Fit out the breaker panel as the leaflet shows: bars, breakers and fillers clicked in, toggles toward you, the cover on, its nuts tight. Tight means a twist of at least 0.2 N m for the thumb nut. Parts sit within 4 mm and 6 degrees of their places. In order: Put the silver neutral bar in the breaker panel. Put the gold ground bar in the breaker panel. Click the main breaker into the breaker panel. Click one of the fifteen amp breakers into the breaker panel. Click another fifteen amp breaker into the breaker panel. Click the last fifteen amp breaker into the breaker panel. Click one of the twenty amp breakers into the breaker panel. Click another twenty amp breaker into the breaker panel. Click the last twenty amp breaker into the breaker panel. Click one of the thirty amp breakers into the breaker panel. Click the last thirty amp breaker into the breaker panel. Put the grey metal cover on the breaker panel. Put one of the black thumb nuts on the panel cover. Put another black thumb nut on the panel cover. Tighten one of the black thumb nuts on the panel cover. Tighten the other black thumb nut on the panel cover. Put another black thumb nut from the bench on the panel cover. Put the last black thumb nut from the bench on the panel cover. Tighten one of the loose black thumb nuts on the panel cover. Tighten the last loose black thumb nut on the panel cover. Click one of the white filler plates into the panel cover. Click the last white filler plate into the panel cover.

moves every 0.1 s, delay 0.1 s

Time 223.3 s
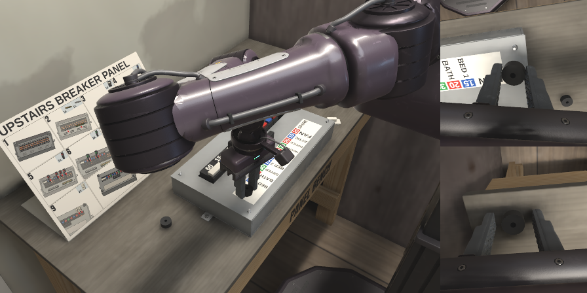C540 R638686554501600499441500419044e660558512 L513656396500600499424500434027e480564335

R500499498
hold
R500499499500500500466
hold
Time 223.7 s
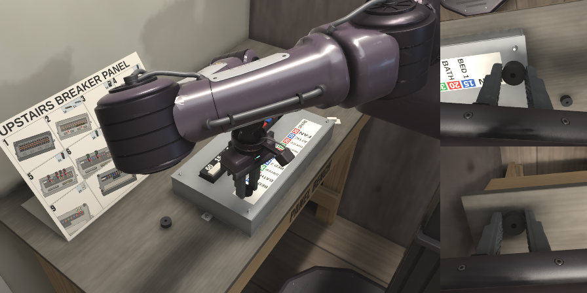C540 R638686554501600499441500419026e659558512 L513656396500600499424500434027e480564335

hold
hold
R500493498 L501504499500495500500
R498486496 L500509499500490500500
R490483488500497500500 L500514500501486500500
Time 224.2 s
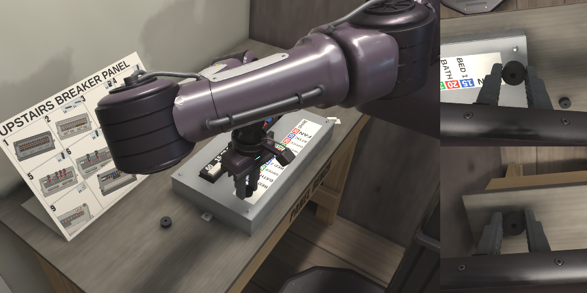C540 R638684554501600499441500419026e660558511 L513658396500600499428499431027e480565335

R481483477500491500500e511494492 L499517500501484500500
R472484465500479500500e510493492 L499514499501489501500
R464485457500467500500 L500509499
R461486454500459500500 L501504499500499500500
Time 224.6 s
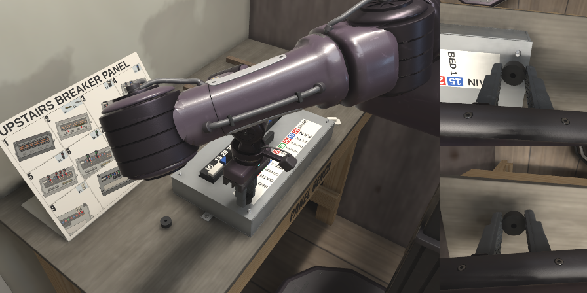C540 R628678543501600500462500408026e666555507 L513664396500600500442500419027e481567336

R462487453500454500500
R462487453499453501500
R463487453499453500500
R464488453500452500500 L500499499
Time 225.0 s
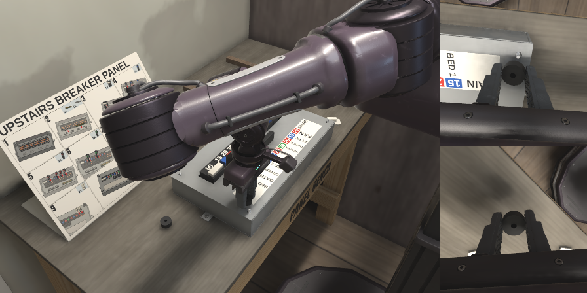C540 R611672523501600500530500404026e666554507 L513665396500600500442500419027e481568336

R464489452500452500500
R462489453499453500500
R460490453499453500500
R460491452500454500500
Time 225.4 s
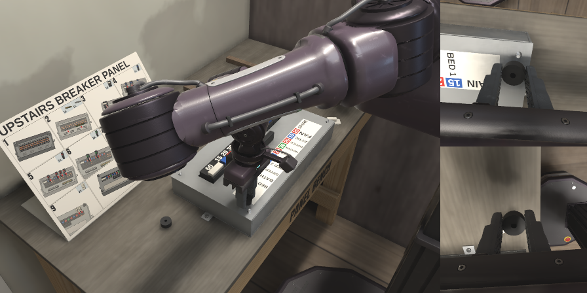C540 R594667503500600500586500449026e658556513 L513664396500600500442500419027e480568336

R462491452500458500500
R469493462499469500500
R477496472499481500500
R486500482500491501500
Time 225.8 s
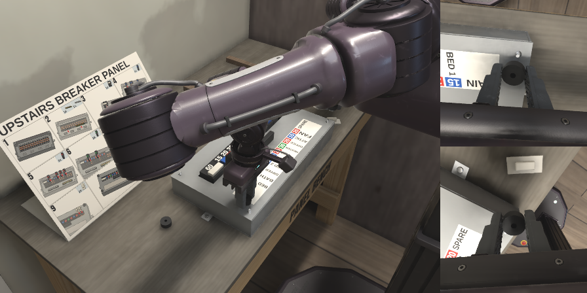C540 R579664485501600500600499502026e636563522 L512665396500600500442500419027e480568336

R493503489
R497502495
hold
hold
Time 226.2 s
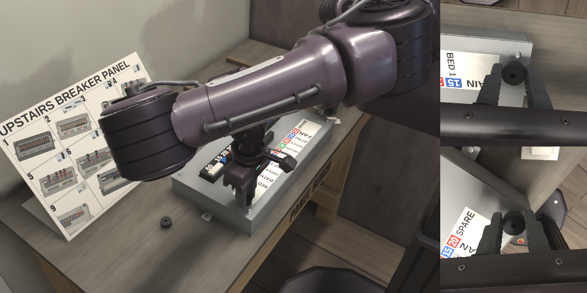C540 R576665481500600500600500507026e628566523 L513664396500600500442500419027e481568336

R501500499
hold
hold
R502500500
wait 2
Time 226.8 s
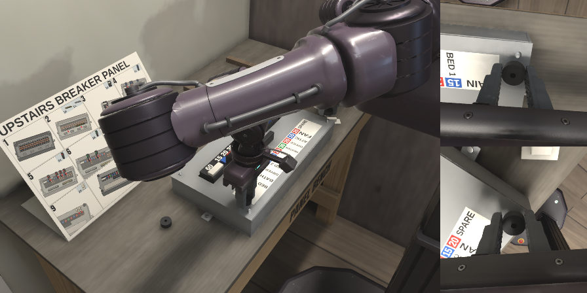C540 R576665481500600500600500506026e629566523 L513665396500600500442500419027e481568336

hold
R502500497 L503500495
R503501495 L506501492
R503503494 L506502492
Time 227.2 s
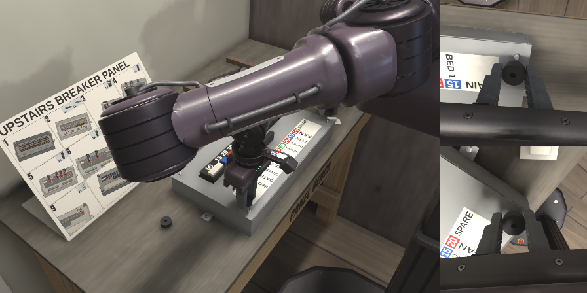C540 R577665480500600500600500506026e629566523 L514665395500600500442500419027e481568335

R502504494 L504503494
R501503497 L502503496
R501503499 L501503498
R501504499 L500503499
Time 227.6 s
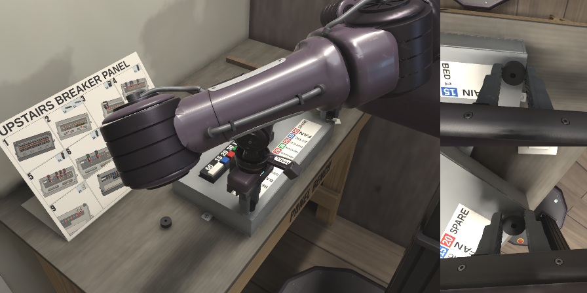C540 R577667479500600500600500506026e628567523 L515666393500600500442500419027e481568334

R501504499 L500503500
R501504499 L500504499
R501506499500504500500 L501505499500504500500
R501507499500525499500 L501505499500525500500
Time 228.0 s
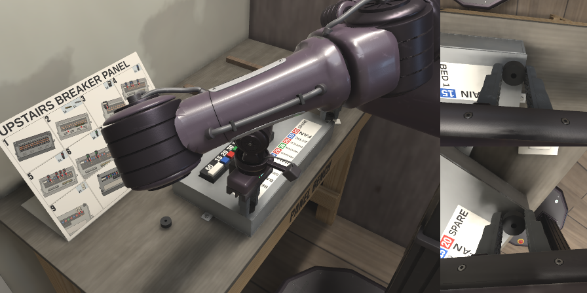C540 R577668478499600500600501504026e628567523 L514667393499600500440500420026e482569333

R502506499500547499500e498505500 L501505500500547500500e497498506
R503503499500557500500e501503500 L502505499499557500500e496497508
R504501498500559500500 L502505499499559500500e495496507
R504501498500560500500 L502505498500560500500e498496506
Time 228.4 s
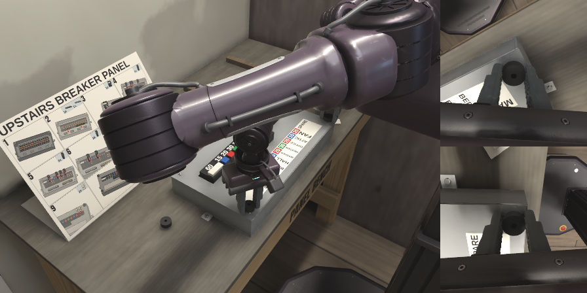C540 R577669478500600500581500441026e628569523 L514667394500600500403500474025e481567335

R504501498500556500500 L502505498500556500500e498497505
R503498498500535500500 L502502497499535500500
R503495498 L501499497499513500500
R503494498500502499500
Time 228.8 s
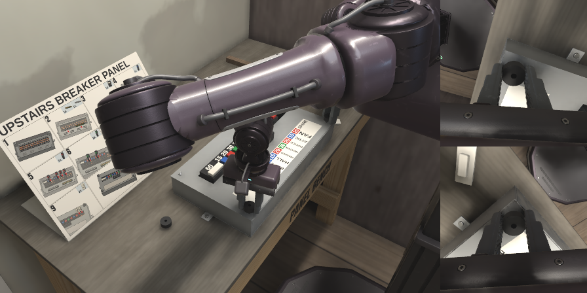C540 R577669478500600500529500404026e629570523 L515668394500600500407500537025e480566336

hold
hold
hold
hold
hold
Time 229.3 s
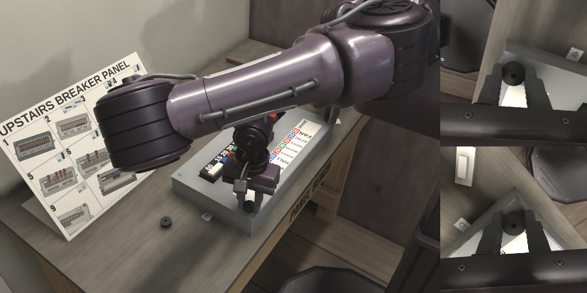C540 R577669478500600500529500404025e629570523 L515667394500600500408500538025e480565336

hold
L502500499
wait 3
R503497498 L501499498500475500500
R503499498 L500499498500450500500
L500499498500442501500e501504497
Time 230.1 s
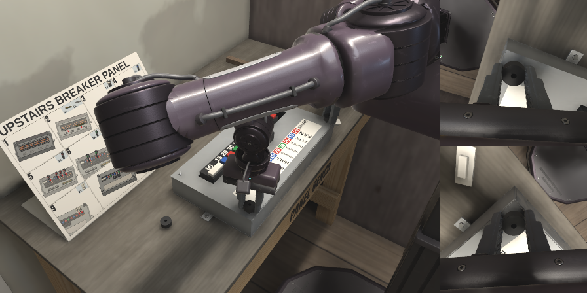C540 R577669478500600500529500404025e629570523 L515667394500600500403500524025e480566336

R503499498500500500500 L500499499500442501500
L500498500500442500500
L500497499500445500500e501502497
L500495499500466500500
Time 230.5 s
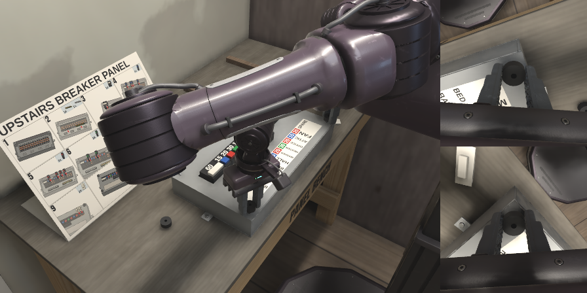C540 R577669478500600500528501404025e629570522 L514666393500600499427500432025e481568334

L498494501500488500500
L495496503
L493499504
L495499503
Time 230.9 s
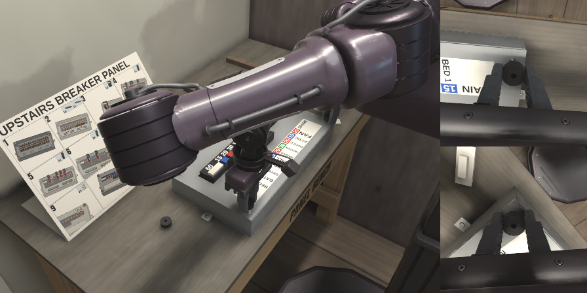C540 R577669478500600500528501404025e629570523 L513665394500600499442500419025e481567334

L499499501
hold
hold
L505500498
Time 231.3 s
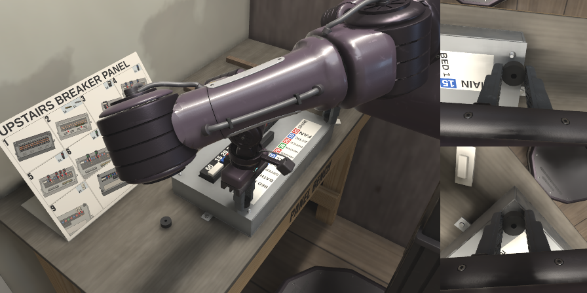C540 R577669478500600500528500404025e629570522 L512665395500600499442500419025e481567334

L508500497
L509501497
L507502497
L505503498
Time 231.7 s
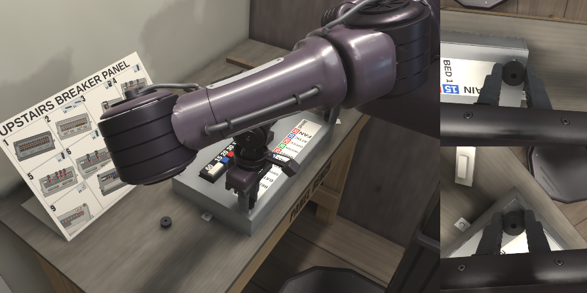C540 R577669478500600500528500404025e629570522 L515666394500600499442500419025e481568335

L503503498
L501503498
L501503499
L501503499
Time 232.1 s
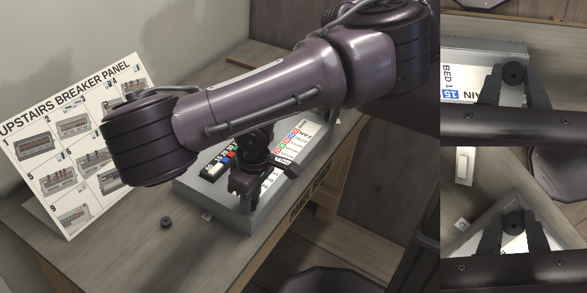C540 R577669478500600500528500404025e629570522 L515667394500600499442500419025e481569335

L501503499501504500500
L501503499501524500500
L502502499500547500500e497496506
L502500500500557501500
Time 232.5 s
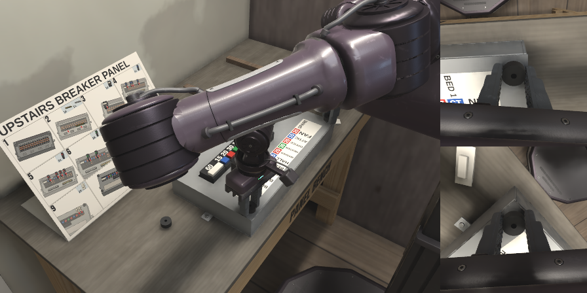C540 R577669478500600500528500404025e629570522 L515668394500600500423500436025e481569334

L503499500500559500500
L502500499500559501500e497494507
L502499499500555501500
L501497499500535501500
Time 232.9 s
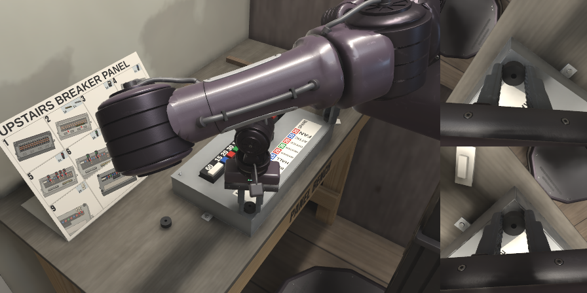C540 R577669478500600500528500404025e629570522 L515668394499600500404499528025e480566337

L501494499
L501494499500502500500
hold
hold
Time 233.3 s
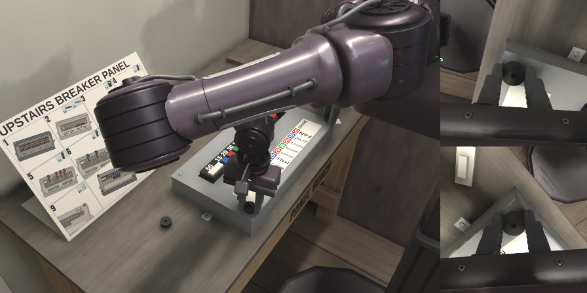C540 R577669478500600500528500404025e629570522 L515668394500600500408500538025e480566337

R503499498500525500500 L501497499500525501500
R503499497500549500500 L502499499500550501500e497494507
R503500498500558499500 L502499499500558501500
R503500498500560499500 L501499499500558501500
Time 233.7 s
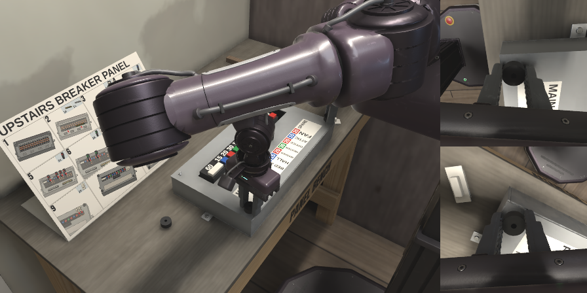C540 R577669477500600501482500402025e630571522 L515668394499600500436499577025e479565338

R502500498500560500500e498503499 L501499498500559501500
R502499498500559500500 L501499498500559501500e500498500
R502500499500559499500 L501499498500559500500
R502500499500560499500 L501499499500559500500
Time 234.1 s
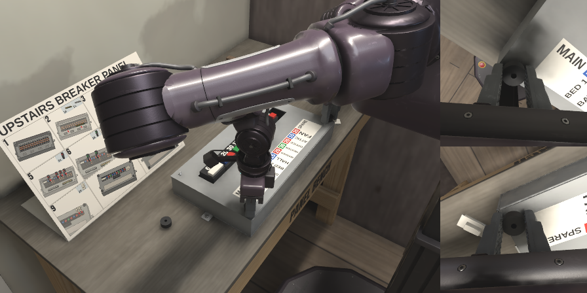C540 R577669477500600500407500462025e629573522 L516668394500600501530499595025e479563339

R502500499500560500500 L501499499500559501500e500501498
R501500500500560500500 L500499499500559501500
R501500500500559499500 L500499499500559501500
R502499500500560500500e498502499 L500499499500560501500e501500499
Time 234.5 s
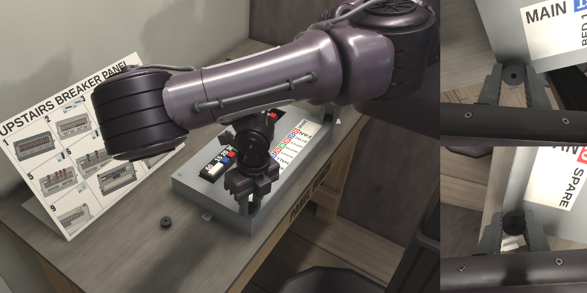C540 R576669477500600500408500540025e630574521 L516668393500600501589499546025e479563339

R502500501500559500500 L500499499500559501500
R502500501500559499500 L500499499500559501500
R502500501500560499500 L501499499500559501500e501502501
R503500501500559500500 L501499500500559501500
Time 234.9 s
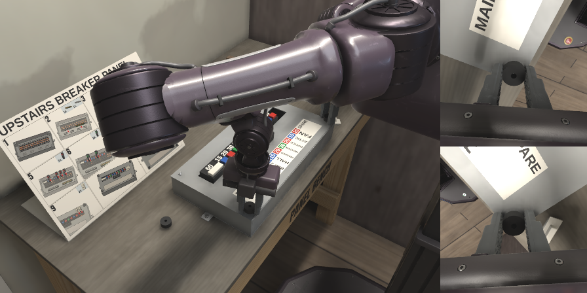C540 R575669477500600500474500596025e630575521 L515668393501600501592500460025e479562339

R503500501500559500500 L501499500500559501500
R504500501500555499514e501500500 L501499500500555501514
R504500500500534499511 L501499500500535500511
R504500500500512500500 L502499500500513500500
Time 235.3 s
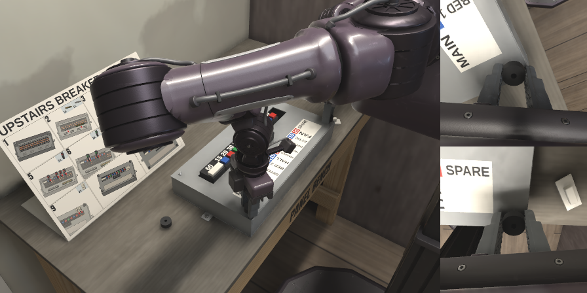C540 R576669478500600500553500585025e632576520 L515668393501600500533500406025e478562340

R503500500500502500500
R500500500500496500500 L501500499500495500500
R499499499500475500500 L500500499500474500500
R500499498500453500500 L500500498500453500500
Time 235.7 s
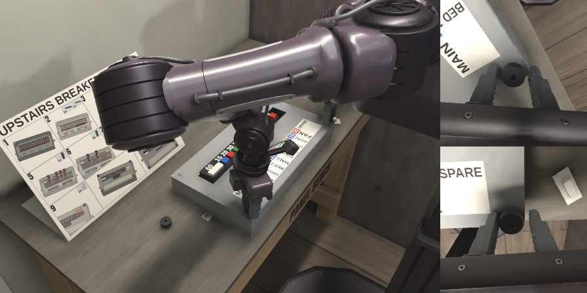C540 R577670478500600500551500586036e632576520 L515668393501600500535500406036e478561340

R500499498500443500500 L501500498500443500500e502506495
R501499498500441500500 L502499499500441500500
R502500498500440500500e495497502 L502499500500441500500
R502500498500441500500 L502500500500441500500
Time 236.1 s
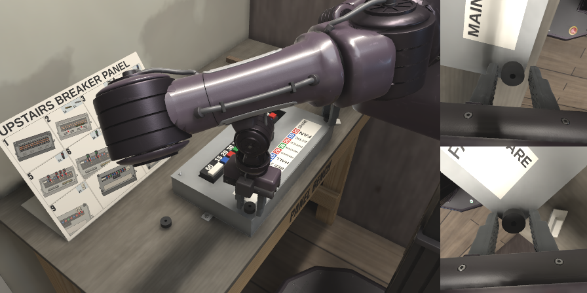C540 R576669478501600500468500595036e631576521 L516668393501600500594500465036e479564338

R501499498500441500500 L501500500501441500500e503505496
R501499498500441500500 L500499499500441500500
R501499499500441500500 L501499499500441500500
R502500500500441500500 L501499500500441500500
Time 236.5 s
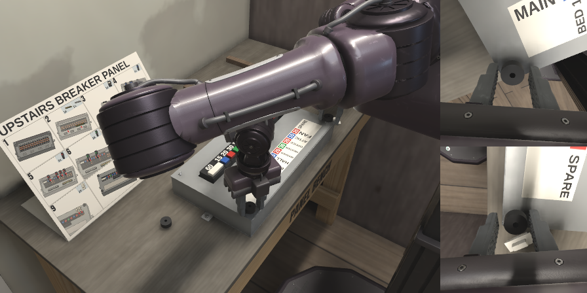C540 R577669477501600500403501523036e630574521 L516668393500600501579499561036e481568335

R502500500500441500500e498495502 L501499500500441500500e501504499
R502499500500441500500 L500500500500441500500
R501499500499441500500 L500500500500441500500
R501499500499441500500 L500499499500441500500
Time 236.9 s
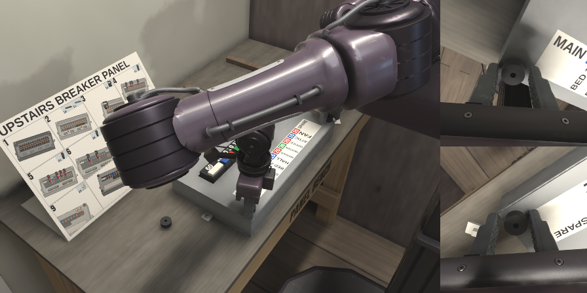C540 R577669477501600500415501448036e629572522 L516668394500600501514499599036e481569334

R501499500500441500500 L500499499500441500500e501503499
R501500499500441500500 L501500499500441500500
R501500499500441500500e496496502 L501500500500441500500
R501500500500441500500 L501500500500441500500
